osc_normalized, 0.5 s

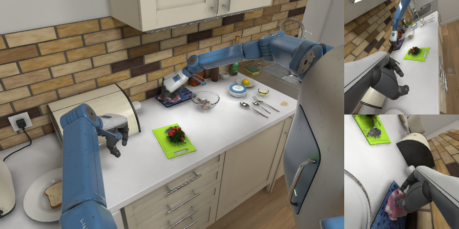R 646 -859 955, 31 -31 -90, 73 68 1, 12, tips 21 44 176, 22 92 178, 9 62 105, -14 57 93, -30 56 85. L 710 -230 1105, -2 -11 -99, 11 99 -11, 20, tips 21 -37 177, 22 -96 178, 9 -62 105, -14 -57 94, -30 -55 85. Camera 370 439 1765, 16 -80 -58, -98 -19 -2

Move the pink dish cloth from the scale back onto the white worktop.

[0.000, 0.000, 0.000, 0.000, 0.000, 0.000, 0.95, 0.001, 0.023, 0.000, 0.001, -0.024, 0.001, 0.000, 0.000, 0.000, 0.000, 0.000, 0.000, 0.000, 0.000, 0.000, 0.000, 0.000, 0.000, 0.000, 0.000, 0.000, 0.71, 0.000, 0.000, 0.000, 0.000, 0.000, 0.000, 0.000, 0.000, 0.000, 0.000, 0.000, 0.000, 0.000, 0.000, 0.000]
